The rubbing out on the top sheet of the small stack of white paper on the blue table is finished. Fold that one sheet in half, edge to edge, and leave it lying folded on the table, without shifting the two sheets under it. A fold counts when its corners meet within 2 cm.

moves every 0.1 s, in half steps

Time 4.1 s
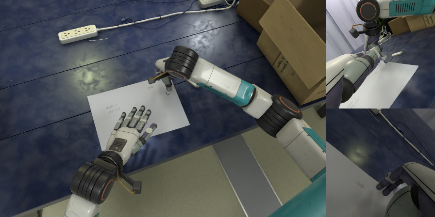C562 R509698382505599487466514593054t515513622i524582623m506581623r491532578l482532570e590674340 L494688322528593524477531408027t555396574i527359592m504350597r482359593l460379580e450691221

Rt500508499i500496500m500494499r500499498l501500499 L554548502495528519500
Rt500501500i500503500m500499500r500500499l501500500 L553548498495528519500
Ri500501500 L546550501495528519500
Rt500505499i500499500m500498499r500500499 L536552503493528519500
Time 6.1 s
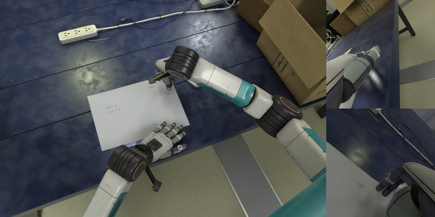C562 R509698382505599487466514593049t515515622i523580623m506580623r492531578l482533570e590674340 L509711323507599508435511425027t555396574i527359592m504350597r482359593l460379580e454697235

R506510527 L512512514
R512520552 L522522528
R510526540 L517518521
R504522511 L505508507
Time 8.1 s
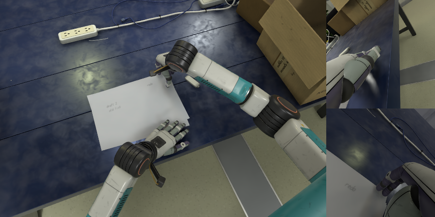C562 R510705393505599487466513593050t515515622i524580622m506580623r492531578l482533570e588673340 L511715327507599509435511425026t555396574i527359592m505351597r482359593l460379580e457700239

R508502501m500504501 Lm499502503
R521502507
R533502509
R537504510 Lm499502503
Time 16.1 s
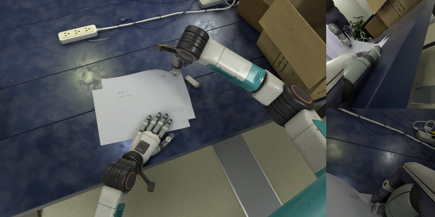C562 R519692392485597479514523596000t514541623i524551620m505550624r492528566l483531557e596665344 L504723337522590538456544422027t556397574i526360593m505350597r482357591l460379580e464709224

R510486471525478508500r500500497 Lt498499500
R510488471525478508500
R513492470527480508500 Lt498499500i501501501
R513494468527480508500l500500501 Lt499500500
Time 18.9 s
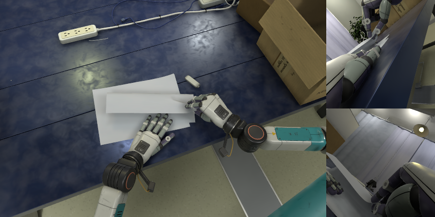C562 R531700362439562550453421539000t514542623i524551620m505550624r492528564l483531556e654691326 L504723337522590538456544422026t556396574i527360592m504350597r482357591l460379580e464709224

L502508500498500498500
L502508498497500495500m499502502
R500500498 L502508498497500495500
R501500494500502500500 L502508498496498497500i500501501
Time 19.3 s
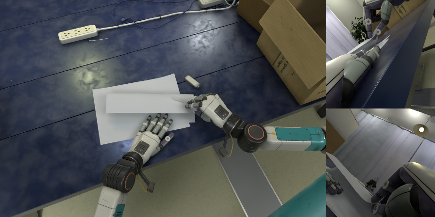C562 R531700362439562550453421539000t514542623i524551620m505550624r492528564l483531556e654691325 L504723337525589538457545422026t554396574i527360592m504350597r482357591l460379580e464710223

R499502492500506500500 L504506499496496499500t499500500m499502502
R498502490500508500500 L504506499498494502500
R498502490500508500500 L504506499498494502500t501500500i499500501m499502502
R498502490500508500500 L505506497498494502500m499502502
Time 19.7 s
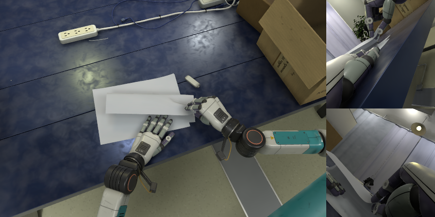C562 R530700360441562553455421541000t514542623i524551620m505550624r492528564l483531556e652693325 L505724336524589539460545420026t553395574i527360592m504350597r482357591l460379580e465711222

R498502490500508500500 L505506497498494502500
R498502488500508500500 L504506499498494502500t501501500m499504503
R498502490500508500500 L506506499498494500500t501501500
R499502494500506500500 Lt502501500m499504504
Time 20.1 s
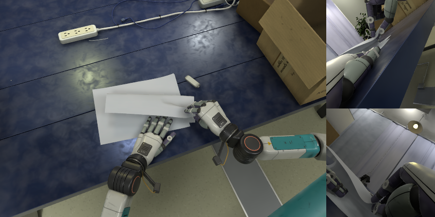C562 R530701358444561556457421544000t514542623i524551620m505550624r492528564l483531556e650696324 L506724336523589539463545419026t554396574i526360592m504350596r482357591l460379580e467712222

L500506498498498502500t500500501m499504505
L500506498t501500501
R500498500
Lt501500500i501501500m500504505
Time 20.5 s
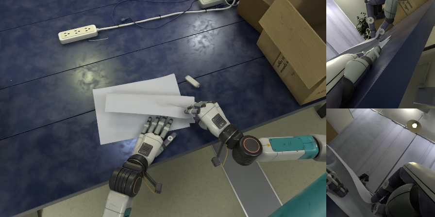C562 R530701357446561557458421545000t514542623i524551620m505550624r492528564l483531556e649697324 L506723336522589540465545418026t556396575i526360592m504350596r482357591l460379580e467713222

hold
Lt501501500
Lt502501500i501501500
Lt500500501i501501500m500504505
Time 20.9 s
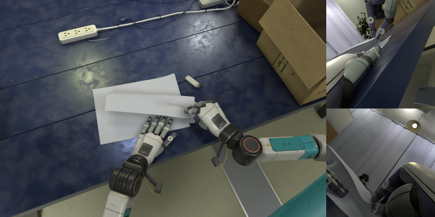C562 R530701357446561557458421545000t514542623i524551620m505550624r492528564l483531556e649697324 L506724336522589540465545418027t556396574i527360592m504350596r482357591l460379580e467713221

Lm500504505
Li500500499
Lt500500499
Lt499500500i499500500
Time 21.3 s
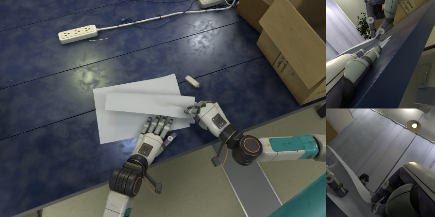C562 R530701357446561557458421545000t514542623i524551620m505550624r492528564l483531556e649697324 L506724336522589540465545418027t556396574i527360592m504350597r482357591l460379580e468713221

Lt499500500i500500501m501505505
R501504496 Lt499500500i500500501
R501508492 Lt499499500
R501512494 Lt501500500
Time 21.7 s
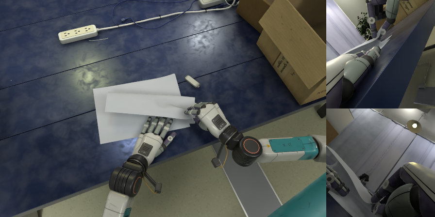C562 R530702357446561557458421545000t514542623i524551620m505550624r492528564l483531556e649697323 L506724336522589540465545418026t555396574i527360592m504350596r482357591l460379580e467713221

R500514498e500500500 Lt500500501
R500514500
R500512500
R500510500 Lt501500500m501505506
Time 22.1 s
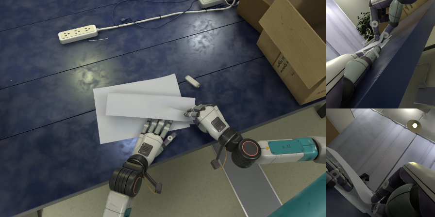C562 R530705356445561557458421545000t514542623i524551620m505550624r492528564l483531556e649698323 L506723336522589540465545418026t556396575i527360592m504350596r482357591l460379580e468713221

R500504500
Lt501501500
Lt499500500
hold
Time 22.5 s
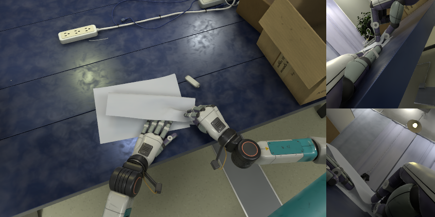C562 R530705356445561557458421545000t514542623i524551620m505550624r492528564l483531556e649698323 L506724336522589540465545418028t558397574i527360592m504350597r482357591l460379580e468713221

hold
Lt497499500
R500502502 Lt499500500
hold
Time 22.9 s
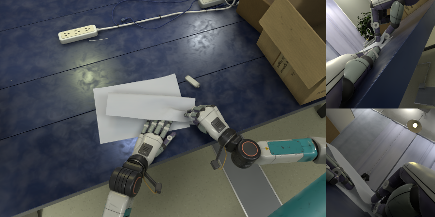C562 R530705356445561557458421545000t514542623i524551620m505550624r492528564l483531556e649698323 L506723336522589540465545418026t554396574i527360592m505350597r482357591l460379580e468713221

Lt501500500m500505506
Lt502500500
hold
hold
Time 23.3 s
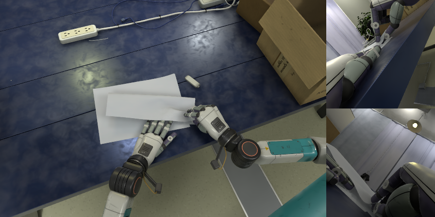C562 R530705356445561557458421545000t514542623i524551620m505550624r492528564l483531556e649698323 L506723336522589540465546418026t556396574i527360592m504350597r482357591l460379580e468713221

hold
L500490500
L497476495
L480478471
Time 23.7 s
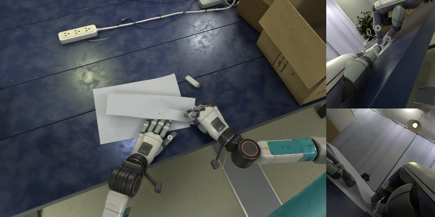C562 R530705357445561557458421545000t514542623i524551620m505550624r492528564l483531556e649698323 L505720335522589539465545418024t556396574i527360592m504355602r482357591l460379580e467712222

L464488444m500498498
L458494431m500496495
L459488435m500496495
L459460461500498500500
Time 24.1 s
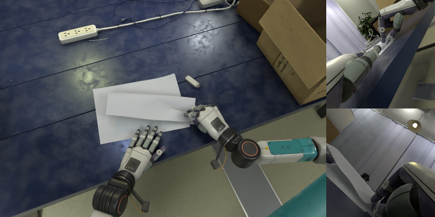C562 R530705356445561557458421545000t514542623i524551620m505550624r492528564l483531556e650698323 L496718321521590539465544418026t556396574i527360592m504351598r482357591l460379580e459702207

L457434491500496502500e473460494
L451430519498496502500
L444442538498494502500
L439458555500494502500
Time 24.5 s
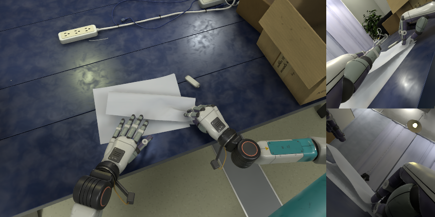C562 R530705356445561557458421545000t514542623i524551620m505550624r492528564l483531556e649698322 L485704327519590539467543416026t556396574i527360592m504350597r482357591l460379580e453695210

L439470566500494502500
L446480573500494502500
L454488578502494502500
L459496583502494502500
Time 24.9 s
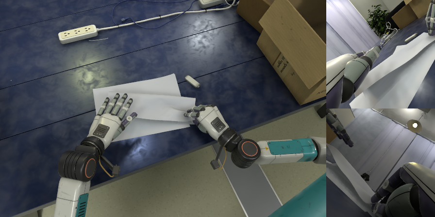C562 R530705356446561557458421545000t514542623i524551620m505550624r492528564l483531556e649698322 L473701343516590540470543415026t556396574i527360592m504350597r482357591l460379580e452695226

L466504588499494504500
L478508592501494504500
L489514583
L497530546502496502500
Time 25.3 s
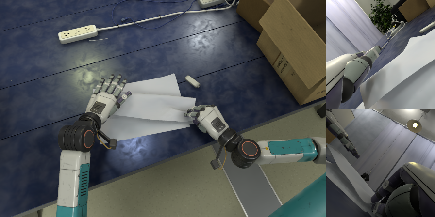C562 R530705357446561557458421545000t514542623i524551620m505550624r492528564l483531556e649698322 L469702360514591540472542414026t556396574i527360592m504350597r482357591l460379580e455696244

L499546506
L500552488
L500552488
L502552490
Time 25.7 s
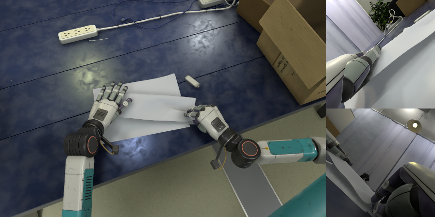C562 R530705357446561557458421545000t514542623i524551620m505550624r492528564l483531556e649698322 L469713360513591540473542414026t556396574i527360592m504350597r482357591l460379580e458700242

L499550492
L501538496
L500526498
L500518500
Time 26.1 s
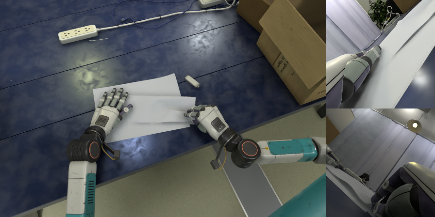C562 R530705357446561557458421545000t514542623i524551620m505550624r492528564l483531556e649698322 L469722359513591541473543414026t556396574i527360592m504350597r482357591l460379580e460703240

R500500500 L500516500
L500510500
hold
hold
L501504494498498500500
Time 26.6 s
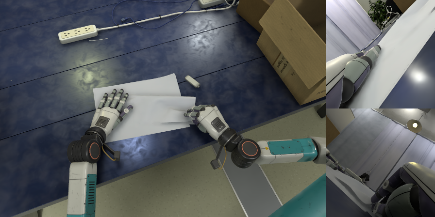C562 R530705357446561557458421545000t514542623i524551620m505550624r492528564l483531556e649698322 L469723359513590541473543414026t556396574i527359592m504350597r482357591l460379580e460704240

L500504488498496500500t500501501
L498504484498494502500
L501504482498492502500t500501501r500501501
L501504480500492500500i499501501
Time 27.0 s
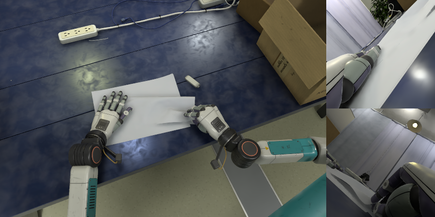C562 R530705357445561557458421545000t514542623i524551620m505550624r492528564l483531556e649698323 L469723356511591541477543413026t555396574i527359592m505350596r483357591l460379580e460704236

L501504482500492500500t500501502i499502501
Lr500501502
L501502496t501501502
L500490498r500502502
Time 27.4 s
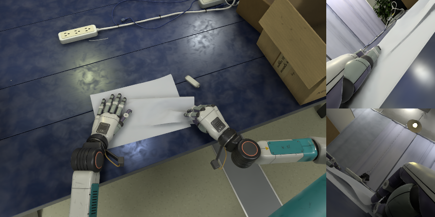C562 R530705357445561557458421545000t514542623i524551620m505550624r492528564l483531556e649698323 L469723354510590542480543412026t555396574i526360592m505350597r482358592l460379580e460705233

L502476498r500501501
L520460501i500500501
L542456500t501500499i501499500
L562468501
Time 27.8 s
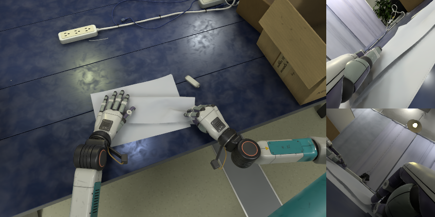C562 R530705357446561557458421545000t514542623i524551620m505550624r492528564l483531556e650698323 L474716354510591541480542412027t556397576i526361593m505350597r482359593l460379580e459704235

L570490503t499499499r500500499
L564518504
L554536502
L530534501
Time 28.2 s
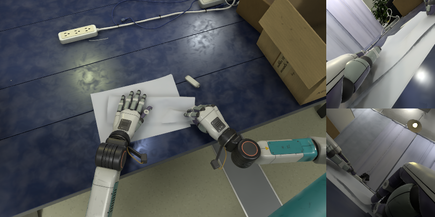C562 R530705357446561557458421545000t514542623i524551620m505550624r492528564l483531556e649698323 L487719354510591541480542412026t556396575i527360592m505350597r482359592l460379580e465709236

L510524500r500500501
L500518500
L500518500
hold
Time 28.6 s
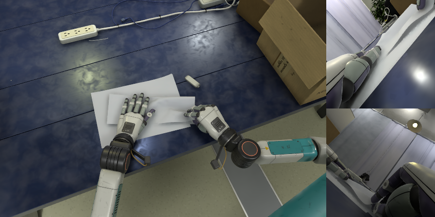C562 R530705357446561557458421545000t514542623i524551620m505550624r492528564l483531556e649698323 L488723355510590542480543412026t555396574i527360592m505350596r482359593l460379580e466711236

L500506498i499500500r500500499
Lt501501500r500500499
Lm500501501r500500501
Li500501501r500500501
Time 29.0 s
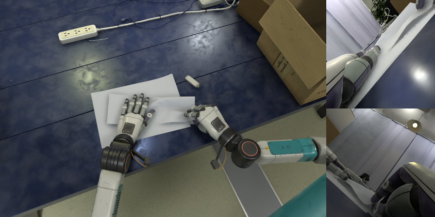C562 R530705357446561557458421545000t514542623i524551620m505550624r492528564l483531556e649698322 L488723354510590542480543412026t555396574i527359591m504350596r482358592l460379580e466711235

Lm500501502
Lt502501501
Lr500500499
L500504500i500501502
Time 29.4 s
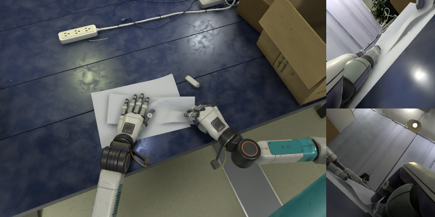C562 R530705357446561557458421545000t514542623i524551620m505550624r492528564l483531556e649698322 L488723354510590542480543412026t555396574i527359591m504350597r482358592l460379580e466711235

L500494500m499500500r500501500
L500480500t501501502
L516460502m500500499
L538448504t499500500i500499499r500500501
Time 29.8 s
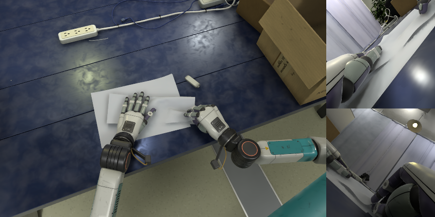C562 R530705357446561557458421545000t514542623i524551620m505550624r492528564l483531556e649698323 L490719355510590542480543412027t557397575i527360593m504350597r482359592l460379580e466710237

L560460503500502500500t499499499i500500499m501499499
L574482503
L570514505500502500500
L558538505500504502500
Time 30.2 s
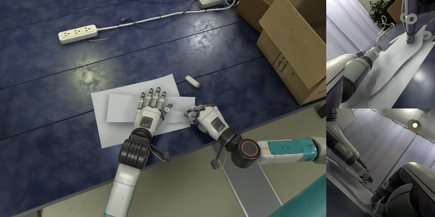C562 R530705357446561557458421545000t514542623i524551620m505550624r492528564l483531556e649698323 L504715356510590541479543412027t556396574i527360592m505349596r482359593l460379580e472714242

L534540501
L512528500
L500520500
L500520500
